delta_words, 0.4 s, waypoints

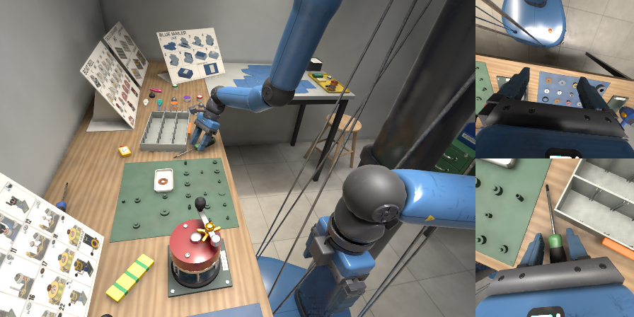R -111 625 881, -37 87 -34, -67 0 74, 45. L 202 453 244, 0 100 0, 21 0 -98, 94. Base. Camera 645, 6 61 79, 100 -9 0

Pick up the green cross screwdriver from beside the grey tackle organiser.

R down 5 tipaway 0 close 40 L right 0 B500500500
